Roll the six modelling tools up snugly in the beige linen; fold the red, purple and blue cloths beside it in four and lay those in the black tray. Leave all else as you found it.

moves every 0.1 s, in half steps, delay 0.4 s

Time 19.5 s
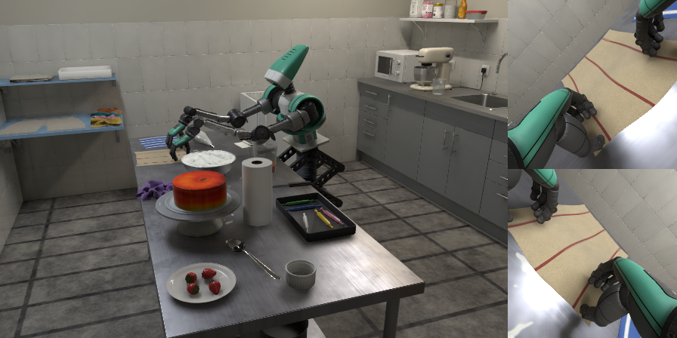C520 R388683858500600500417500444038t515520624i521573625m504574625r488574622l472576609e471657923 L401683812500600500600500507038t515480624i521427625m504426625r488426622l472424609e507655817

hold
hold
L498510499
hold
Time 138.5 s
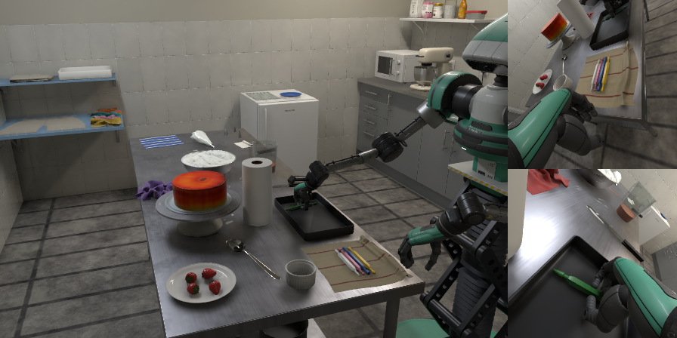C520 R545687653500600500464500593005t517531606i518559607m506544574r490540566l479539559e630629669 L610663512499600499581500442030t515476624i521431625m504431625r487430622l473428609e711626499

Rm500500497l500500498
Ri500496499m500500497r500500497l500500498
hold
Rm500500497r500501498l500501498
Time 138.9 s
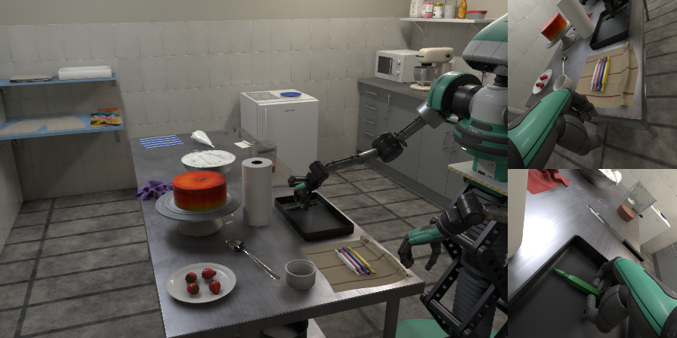C520 R545687653500600500464500593004t518533606i519559607m506544569r490540562l479540555e630629669 L610663512499600499581500442030t515476624i521431625m504431625r487430622l473428609e711626499

hold
R500498500
R500492500r499501499
R500488500
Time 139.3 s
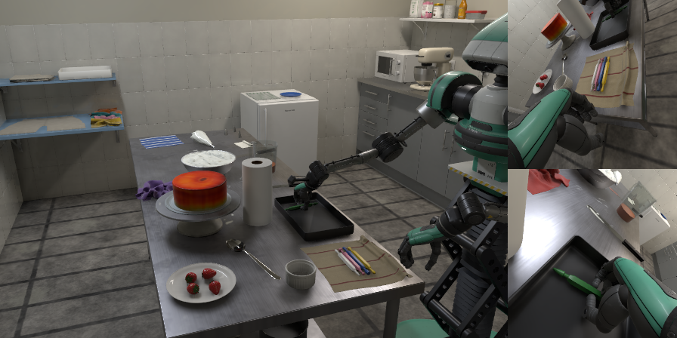C520 R545687653500600500464500593004t518533606i518559607m507544566r490540559l479540553e630628669 L610663512499600499581500442030t515476624i521431625m504431625r487430622l473428609e711626499

R502482501
R503476499
R503472497
R504468493
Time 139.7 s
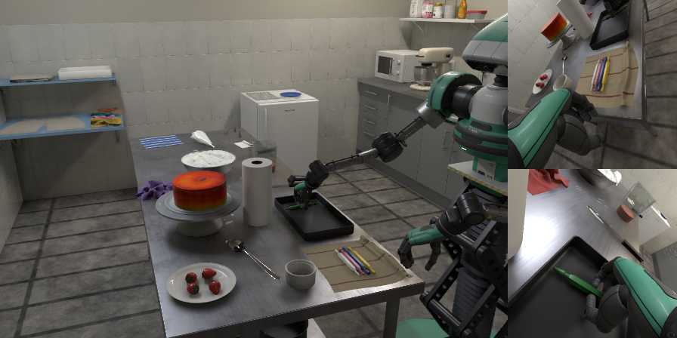C520 R545685653500600500464500593004t518533606i518559607m507544565r490542558l479541553e630628669 L610663512500600499581500442030t515476624i521431625m504431625r487430622l473428609e711626499

R506468487501496498500
R509472478501492498500
R513480466500484500500
R516486455500478500500
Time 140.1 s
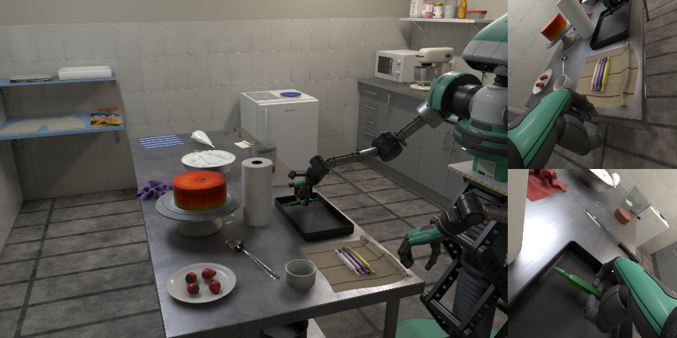C520 R545680653500600500464500593004t518533606i518559607m507544565r490542558l478541553e630628671 L610663512499600499581500442030t515476624i521431625m504431625r487430622l473428609e711626499

R515492444500474500500
R515496438500472500500
R518498434500470500500
R521498433500468500500
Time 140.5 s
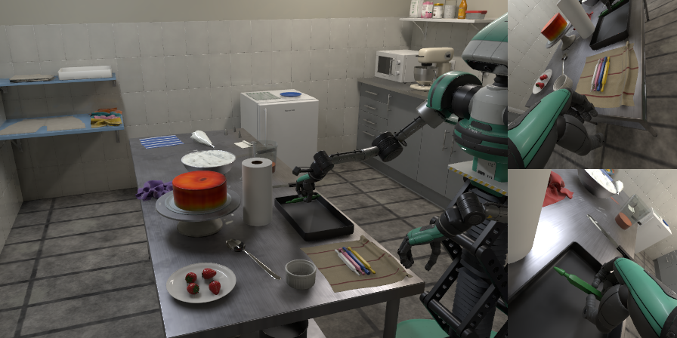C520 R548676646500600500455500589004t518533606i518559607m507544565r490542558l478541553e631629671 L610663512500600499581500442030t515476624i521431625m504431625r487430622l473428609e711626499

R521498431498468499500e504502495
R521498433498468499500e502502494
R520498435500468500500e500502492
R520500435500468500500
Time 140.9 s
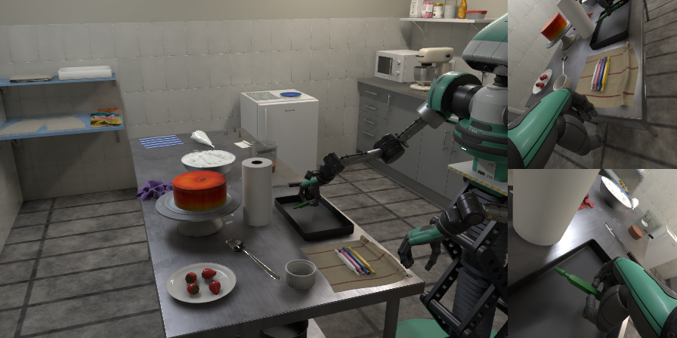C520 R551675633500600500437500577004t518533606i518559607m507544565r490542558l478541553e632631669 L610663512500600499581500442030t515476624i521431625m504431625r487430622l473428609e711626499

R518498434500470500500
R516500434498470499500
R518498434498468499500
R518498434500468500500
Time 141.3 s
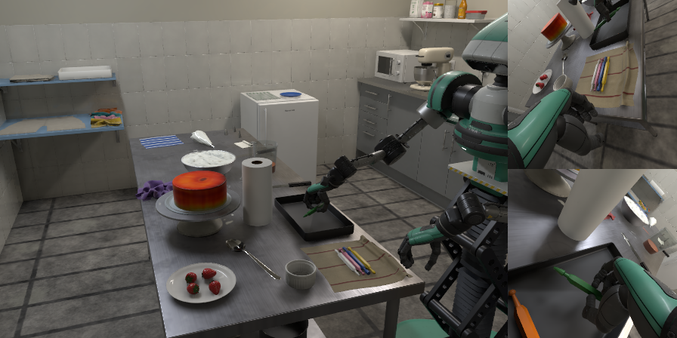C520 R556675617500600500419500558004t518533606i518559607m507544565r490542558l478541553e633631668 L610663512500600499581500442030t515476624i521431625m504431625r487430622l473428609e711626499

R520496435500468500500
R521496433500468500500
R521496433498470499500
R519498433498470499500e493494481
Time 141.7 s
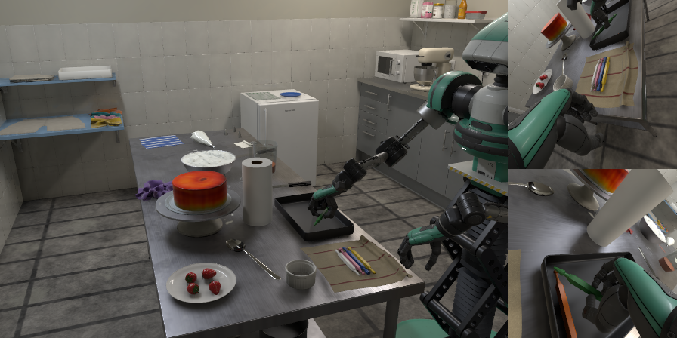C520 R559675605501600500409500541004t518533606i518559607m507544565r490542558l478541553e633632664 L610663512499600499581500442030t515476624i521431625m504431625r487430622l473428609e711626499

R518498434497468501500
R518498434499468502500
R521500433500468500500
R521500433500470500500t499502499r500501499
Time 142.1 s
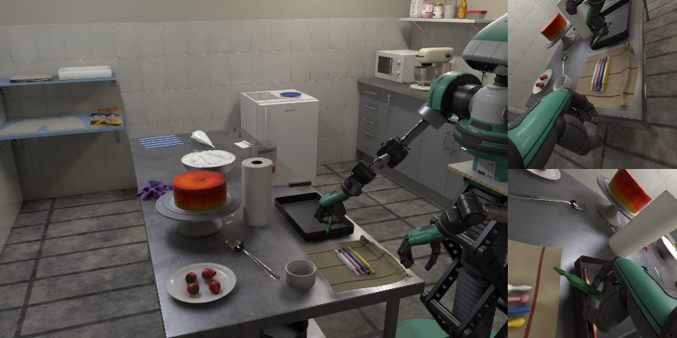C520 R564674591501600500402501520004t518533606i518559607m507544565r490542558l478541553e632632659 L610663512499600499581500442030t515476624i521431625m504431625r487430622l473428609e711626499

R522502436500472500500
R522502436498474499500
R522506438498476499500
R521508439498478499500
